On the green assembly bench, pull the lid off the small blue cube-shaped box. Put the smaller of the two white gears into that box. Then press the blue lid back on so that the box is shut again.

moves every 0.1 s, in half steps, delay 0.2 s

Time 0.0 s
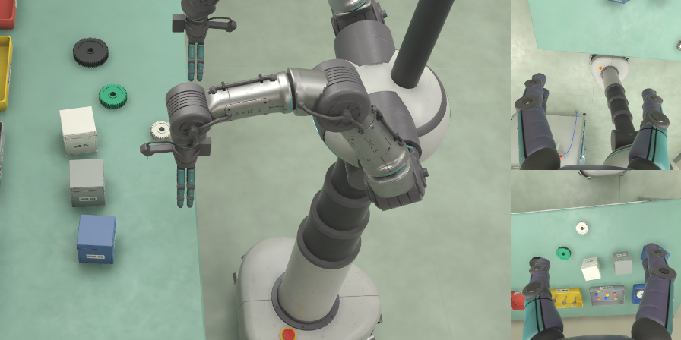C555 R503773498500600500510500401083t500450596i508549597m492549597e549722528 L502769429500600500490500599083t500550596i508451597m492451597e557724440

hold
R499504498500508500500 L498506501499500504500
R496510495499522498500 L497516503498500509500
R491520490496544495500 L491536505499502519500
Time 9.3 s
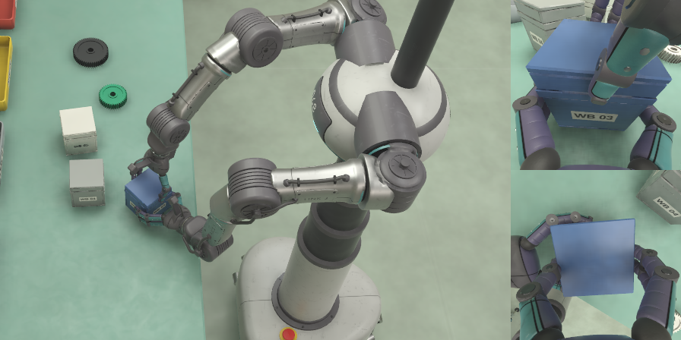C555 R486835464482597481428500569059t500464596i508535597m492535597e529762501 L488844462430531565568500573060t500536596i508464597m492464597e532777430

R500474500t500532493
R500470500t500532494i500472496m500472496
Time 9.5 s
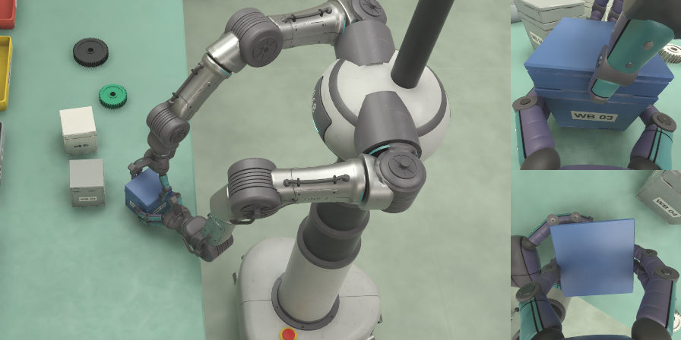C555 R486834464482597481428500569060t500464596i508535597m492535597e529761501 L488844462430531565568500573060t500536596i508464597m492464597e532777430

R500480500i500473496m500473496
hold
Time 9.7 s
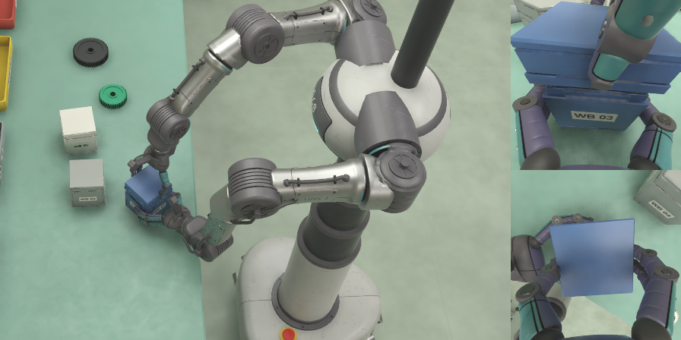C555 R486831464482597481428500569060t500463596i508535597m492535597e530759501 L488844462430531565568500573060t500536596i508464597m492464597e532777430

R500498500
Rt500531495
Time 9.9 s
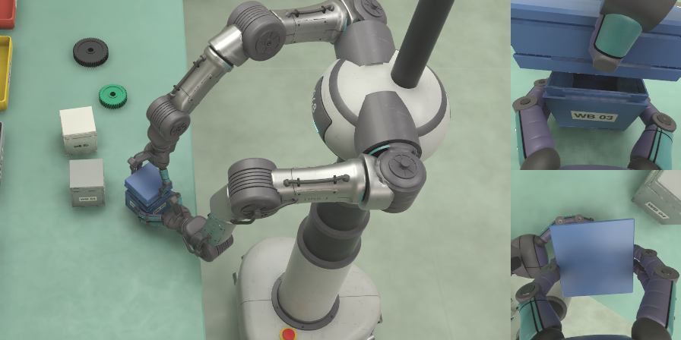C555 R486829464482597481428500569060t500464596i508535597m492535597e530758502 L488844462430531565568500573060t500536596i508464597m492464597e532777430

R499498502
R494498516
R485498535
R472496562
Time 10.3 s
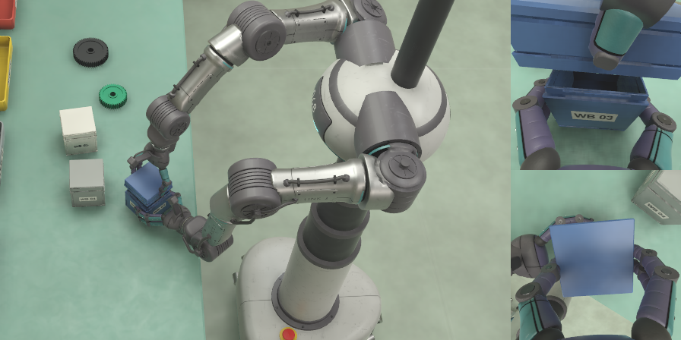C555 R486829464482597481428500569060t500463596i508535597m492535597e530758502 L488844462430531565568500573060t500536596i508464597m492464597e532777430

R462500584
R459524589t500532494
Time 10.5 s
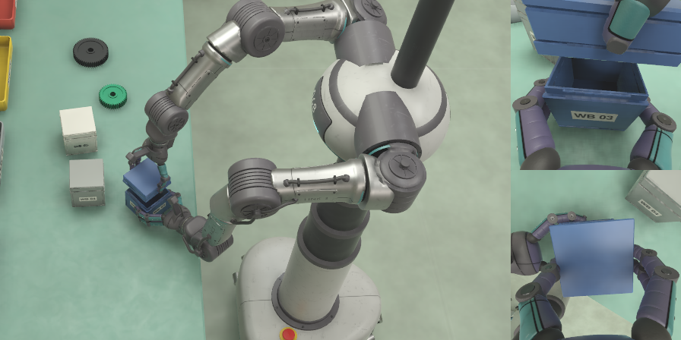C555 R484829468482597481428500569060t500463596i508535597m492535597e529757504 L488844462430531565568500573060t500536596i508464597m492464597e532777430

R463550581
R469568567
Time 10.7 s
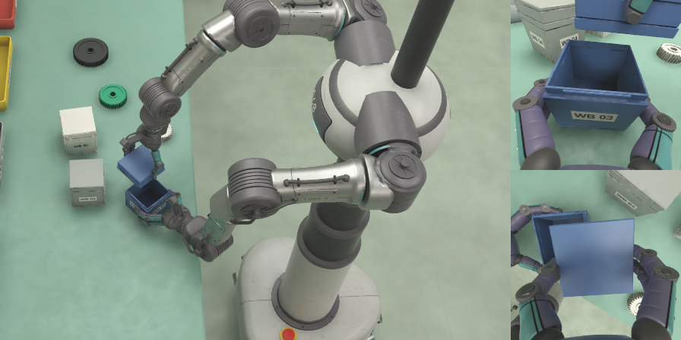C555 R480829477482597481428500569060t500463596i508535597m492535597e527757510 L488844462430531565568500573060t500536596i508464597m492464597e532777430

R476576555t500525497i500479498m500479498
R487562533t500509500i500493500m500493500
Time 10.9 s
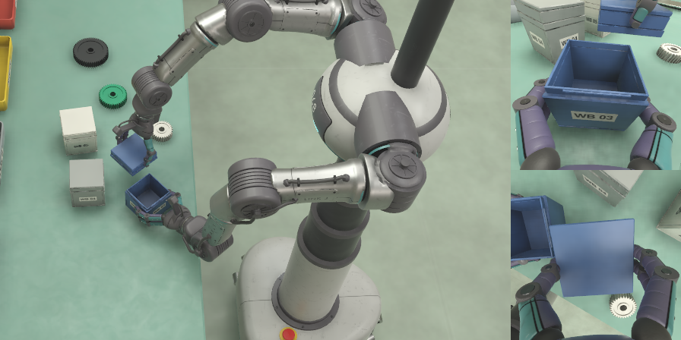C555 R476834486482597481428500569060t500463596i508535597m492535597e524761515 L488844462430531565568500573060t500536596i508464597m492464597e532777430

R495542512t500499500i500501500m500501500
R498520501
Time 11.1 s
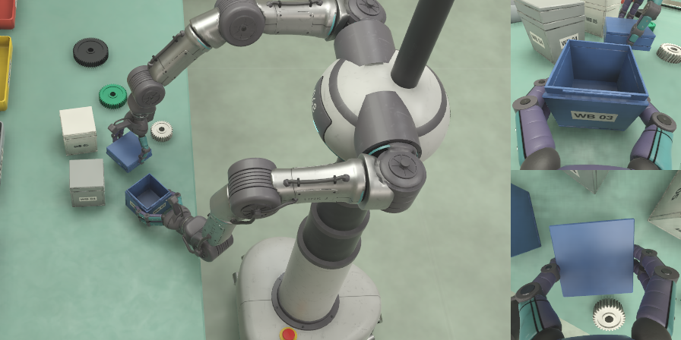C555 R473842492482597481428500569060t500463596i508535597m492535597e523769518 L488844462430531565568500573060t500536596i508464597m492464597e532777430

Ri500501500m500501500
Rt500500501
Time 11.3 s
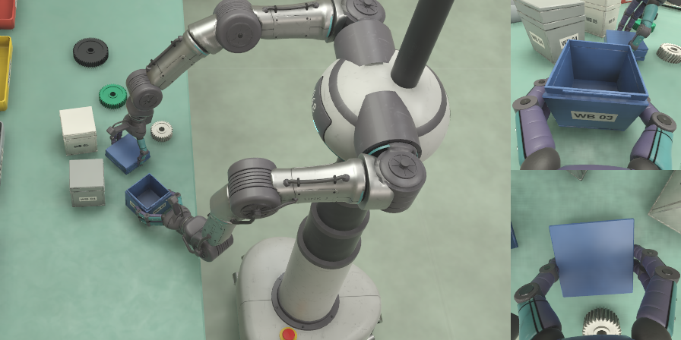C555 R473847493482597481428500569062t500462596i508536597m492536597e522774519 L488844462430531565568500573060t500536596i508464597m492464597e532777430

Rt500498500i500503500m500503500
Rt500493499i500506500m500506500
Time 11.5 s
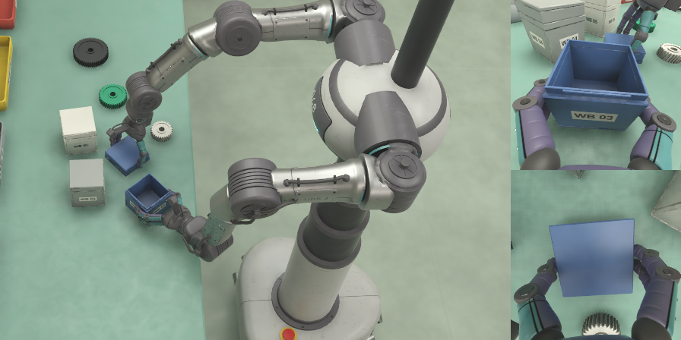C555 R472848493482597481428500569065t500461596i508537597m492537597e522775519 L488844462430531565568500573060t500536596i508464597m492464597e532777430

Rt500492499i500509500m500509500
hold
Rt500497500
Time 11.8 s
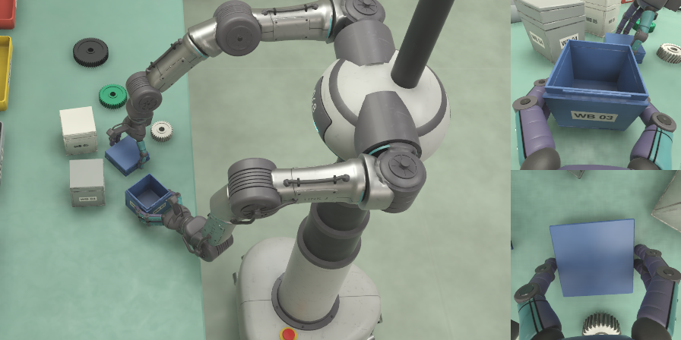C555 R472848493482597481428500569073t500457596i508541597m492541597e522774519 L488844462430531565568500573060t500536596i508464597m492464597e532777430

hold
Rt500500501
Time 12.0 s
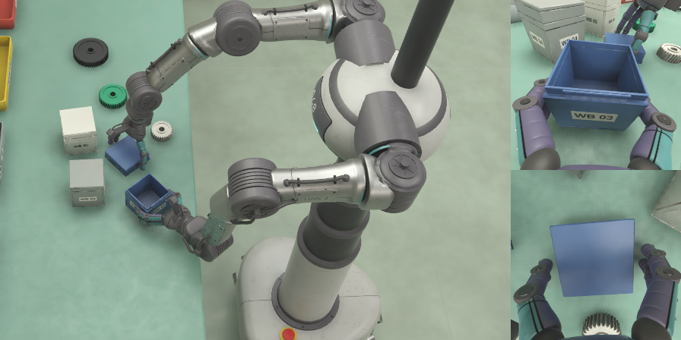C555 R472848493482597481428500569082t500453595i508546597m492546597e522774519 L488844462430531565568500573060t500536596i508464597m492464597e532777430

R500490500
R502476501t500503500i500498500m500498500
R506458507t500506500i500495500m500495500
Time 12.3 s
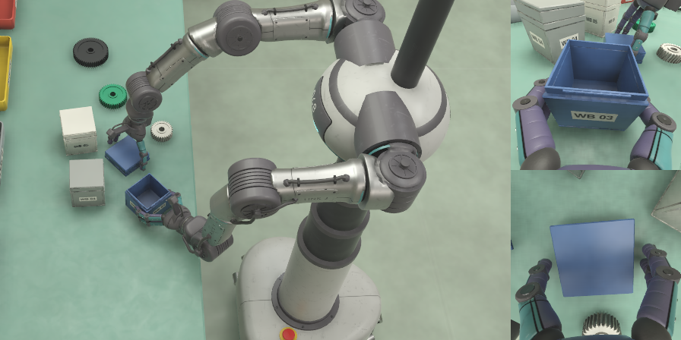C555 R472848493482597481428500569083t500452596i508547597m492547597e522774519 L488844462430531565568500573060t500536596i508464597m492464597e532777430

R512446513497500503500i500495500m500495500
R531460535492500509500t500504500i500495500m500495500
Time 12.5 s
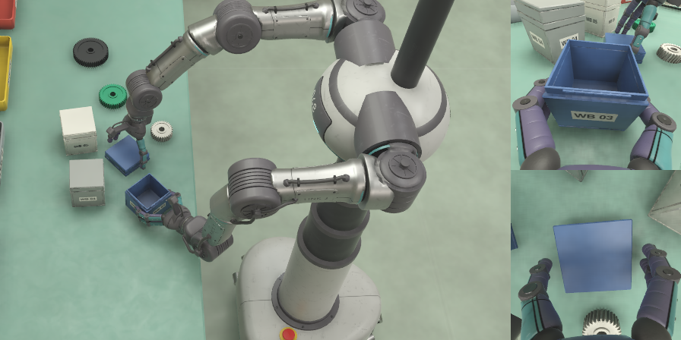C555 R473845493482597481428500569082t500453596i508546597m492546597e522772519 L488844462430531565568500573060t500536596i508464597m492464597e532777430

R554482559485502515500t500503500i500495500m500495500
R569494572482502516500
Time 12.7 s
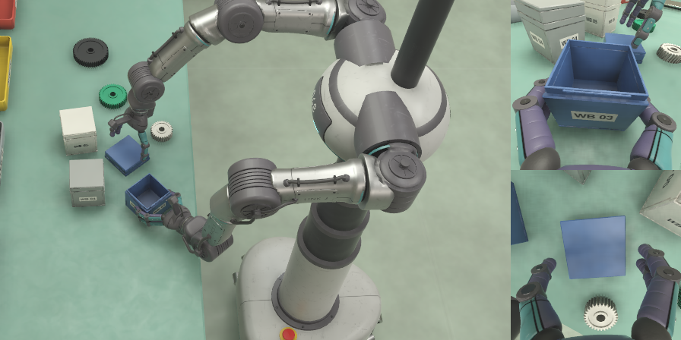C555 R474840494481596480428500569073t500457596i508542597m492542597e523765521 L488844462430531565568500573060t500536596i508464597m492464597e532777430

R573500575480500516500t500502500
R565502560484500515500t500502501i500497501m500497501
